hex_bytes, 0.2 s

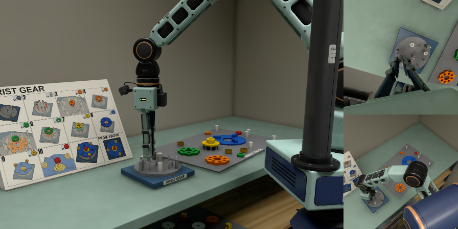R -66 293 964, 0 100 -1, 22 1 97, 13. Base. Camera 386, 0 19 98, 100 0 0

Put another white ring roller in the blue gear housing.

7F681081A800800800EE6800800800
